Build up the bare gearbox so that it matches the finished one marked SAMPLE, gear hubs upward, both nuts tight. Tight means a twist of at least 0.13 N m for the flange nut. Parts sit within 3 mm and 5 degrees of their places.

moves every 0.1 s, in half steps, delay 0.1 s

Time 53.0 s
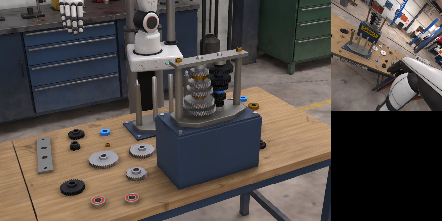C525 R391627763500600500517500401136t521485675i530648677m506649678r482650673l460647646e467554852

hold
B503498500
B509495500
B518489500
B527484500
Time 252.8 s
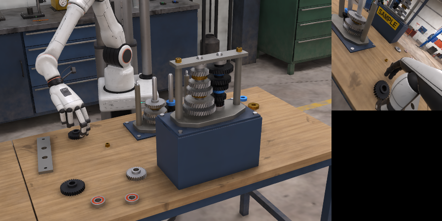C525 R399708654501600500570500429087t521512677i534621678m509621678r486557593l470555584e417581743

R499512501499500501500
R499512501
R499510501
R500506500
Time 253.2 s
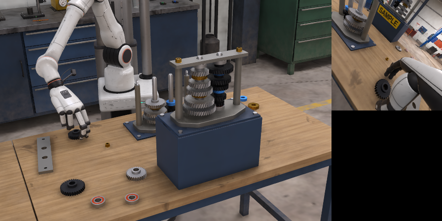C525 R399711654500600500570500429087t521512677i534621678m509621678r486557593l470555584e417581742

R501504501
R501504501
hold
R500502500
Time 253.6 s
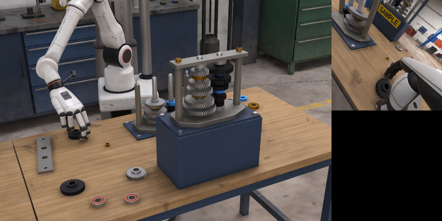C525 R399712654500600500570500429087t521512677i534621678m509621678r486557593l470555584e416582741

R500502500
R499502501
R500502503
Rm499500500
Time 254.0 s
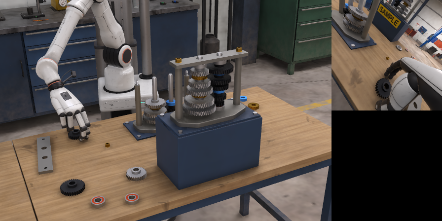C525 R399712654500600500570500429087t521512677i534621678m509621678r486557593l470555584e416582741

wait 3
Rt500504500i500495500m500496500
Rt500509500i500490500m500490500
Rt500511500i500488500m500488500
Rt500511500i500488500m500488500
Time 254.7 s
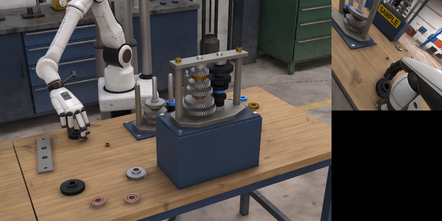C525 R399712654500600500570500429076t521517677i534614678m509614678r486557593l470555584e416582741

Rt500510500i500488500m500488500
Rt500510500i500495500m500495500
Rt500510500i499500500m500501500
Rt501509498i499495499m500496498r500500499l501500499
Rt502522495i498487497m500487496r500500496l501501497
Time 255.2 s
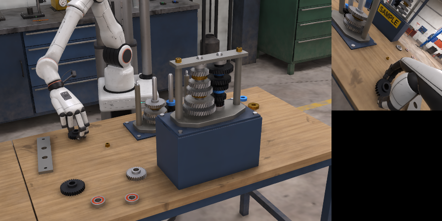C525 R399712654500600500570500429058t521525677i534605678m509605678r486557593l470555584e416582741

Rt503534491i498479495m500481494l501501496
Rt503535492r500500496l501501496
R501498501t503537491i498480496m499481495r500500496l501501497
R501496501r500501496l500501497
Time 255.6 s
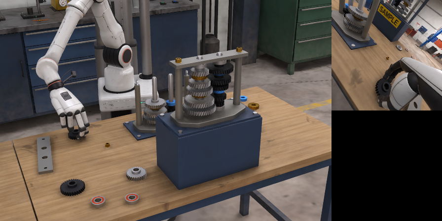C525 R399712654500600500570500429055t522527676i534603678m509603677r486557589l470556580e416582741

R500492500r500501496l500500497
R500488500t502537491r500501496l500501497
R500480500t502535491i498483496m500483494r500501496l500501497
R500470500t502533492m500484495r500501496l500501497
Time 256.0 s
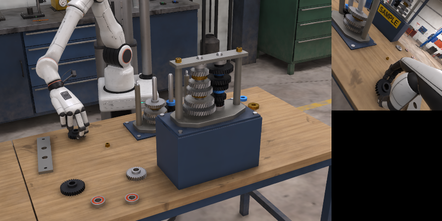C525 R399711654500600500570500429054t521526677i534602678m508602678r486558584l470557576e416582742

R500454500t502532492i498484496m500485495l500501497
R500438503t502531493i498485497r499502498
R500426503
R501414501
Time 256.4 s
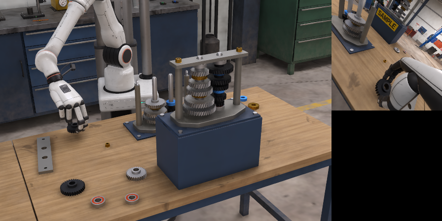C525 R399702654500600500570500429054t521526677i534602678m508602678r486559580l469559572e419580746

R501406501t501530494r500501499
R500402503m501486496
R499402501t501529494
R500402500i498486497
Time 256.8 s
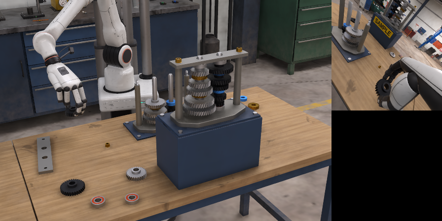C525 R399683654500600499570500429054t521526677i534602678m508602678r486561579l469559572e425577754

R503402500
R504404501501498499500
R511406502
R529414507501496499500
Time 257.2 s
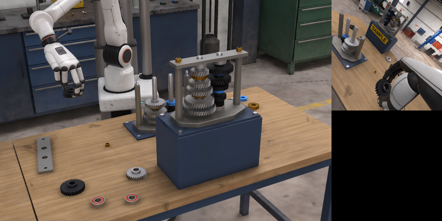C525 R399662654500600499571499429055t521526677i534602678m509602678r486561579l469559572e428576760

R552428514503494500500
R572454521501494501500
R585476524500494500500
R592490528501492499500
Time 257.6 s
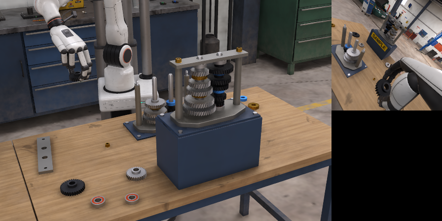C525 R409648657500600500573500432055t521526677i534602678m509602678r486561579l469559572e433576767

R590496528501490499500
R588498527500490497500
R589496526500492497500t502528494
R592496525500492497500
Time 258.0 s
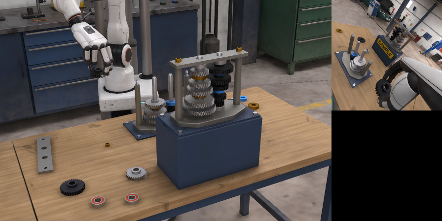C525 R429647663499600500577501437055t521526677i534602678m509602678r486561579l469559572e437576777

R592496525500490497500
R591496524500490497500
R589498526500490497500
R588498527500492497500
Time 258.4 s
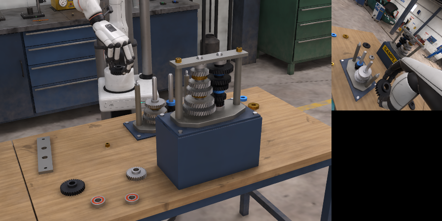C525 R450647668499600500581501442055t521526677i534602678m509602678r486561579l469559572e437577785

R590498528500492497500
R591498527498492496500
R589500526498492496500
R588498524500492497500
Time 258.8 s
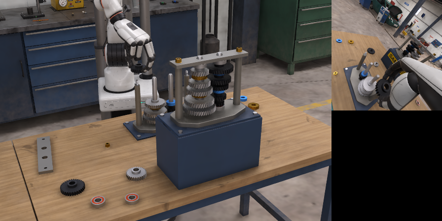C525 R470647674499600500585501447055t521526677i534602678m509602678r486561579l469559572e432578790

R588498524500494497500
R582500522498496496500
R574504522498496496500
R558512519
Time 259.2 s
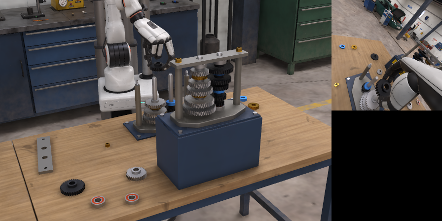C525 R489648679499600500587501451054t521526677i534602678m509602678r486561579l469559572e427578789

R540518512
R522520506
R509518502
hold
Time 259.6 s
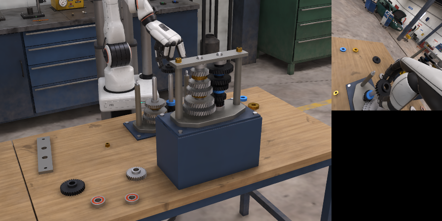C525 R499652682499600500588501452054t521526677i534602678m509602678r486561579l469559572e425578788

hold
Rt503528494
hold
hold
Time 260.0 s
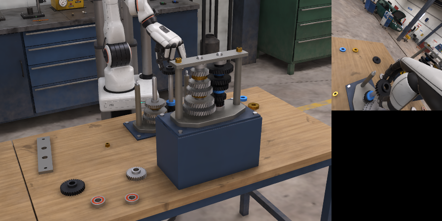C525 R499653682500600500588500452054t521526677i534602678m509602678r486561579l469559572e425578788

hold
R496498499
hold
hold
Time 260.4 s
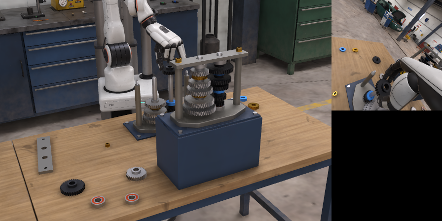C525 R499653682500600500588500452054t522526677i534602678m509602678r486561579l469559572e425578788

hold
R500498500
R503500497
R504504496
R501506499
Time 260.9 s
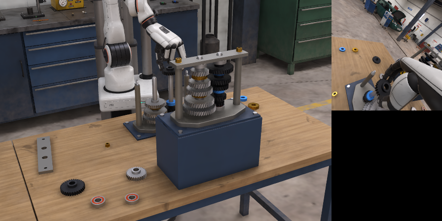C525 R499654681500600500588500452054t522526677i534602678m509602678r486561579l469559572e426578787

R499508501
R497506500
R499506499
R499506499
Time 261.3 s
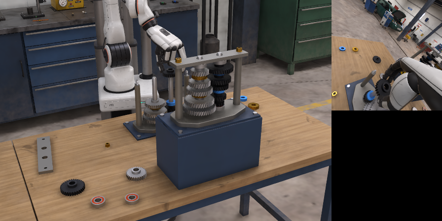C525 R499656681500600500588500452054t522526677i534602678m509602678r486561579l469559572e426578786

R499506501
R499506501
R499506501
R497506500
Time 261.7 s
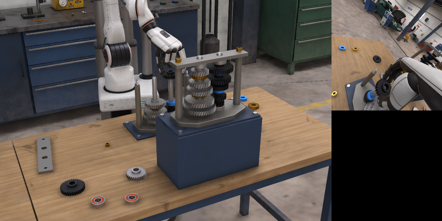C525 R500658681500600500588500452054t522526677i534602678m509602678r486561579l469559572e426578786

R499506499
R500506500
R499506501
R499506501
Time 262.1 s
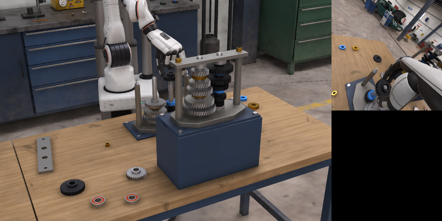C525 R500660681500600500588500452054t522526677i534602678m509602678r486561579l469559572e426578786

R497508500
R497508500
R497508500
R499508501
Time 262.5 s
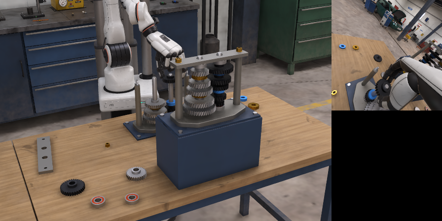C525 R499662681500600500588500452054t522526677i534602678m509602678r486561579l469559572e426577785

R499508501
R500506500
R499506499
R497508500
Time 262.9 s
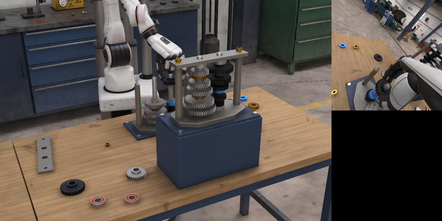C525 R500665681500600500588500452054t522526677i534602678m509602678r486561579l469559572e427577785

R499510501
R499510501
R499508501
R497506500t501529494m499486495
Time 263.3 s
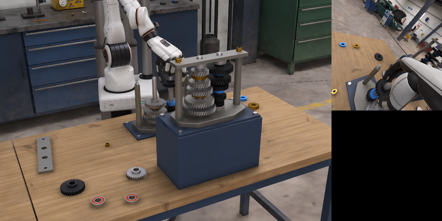C525 R499667681500600500588500452054t522526677i534602678m509602678r486561579l469559572e427577784

R497508500
R497508500
R499510501
R499508501
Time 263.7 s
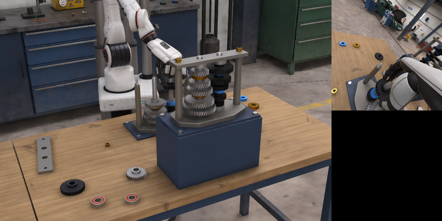C525 R499670681500600500588500452054t522526677i534602678m508602678r486561579l469559572e427577784

R500508500
R500508500
R497508500
R497506500
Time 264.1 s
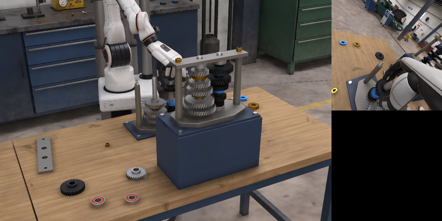C525 R500672681500600500588500452054t522526677i534602678m508602678r486561579l469559572e428577783

R499506499
R500508500
R499510501t500530493
R497510500
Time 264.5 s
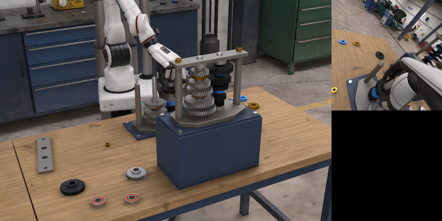C525 R500675681500600500588500452054t522526677i534602678m508602678r486561579l469559572e428577782

R497508500
R499508499
R499508499
R497508500
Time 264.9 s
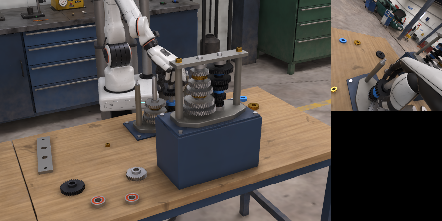C525 R499677681500600500588500452054t521526677i534602678m508602678r486561579l469559572e428577781

R497508500
R500510500
R500510500
R497508500
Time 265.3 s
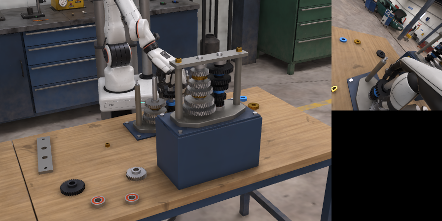C525 R500680681500600500588500452054t521526677i534602678m508602678r486561579l469559572e429576780

R497506500
R497508500
R500508500
R499508499
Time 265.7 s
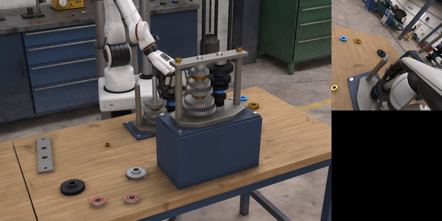C525 R499682681500600500588500452054t521526677i534602678m508602678r486561579l469559572e429576780

R497508500
hold
Ri498485497m501485495
hold
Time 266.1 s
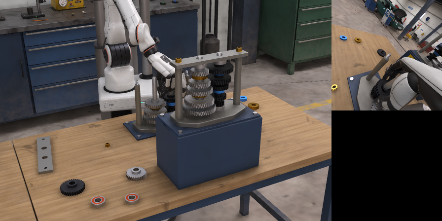C525 R499684681500600500588500452054t521526677i534602678m508602678r486561579l469559572e429576779

hold
R499500501t500521496i498490498m500489497
Rt500506499i499497499m500497499
Rt500499500i500501500m500501500
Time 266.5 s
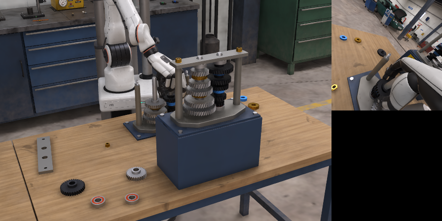C525 R499684681500600500588500452055t521526677i535602678m509602678r486561579l469559572e430576779

Rt500499500i500501500m500501500
Rt500499500i500502500m500501500
R497498500t500496500i500507500m500506500r500499502l501498503
Rt501491500i499512500m500511500r500499505l500498505
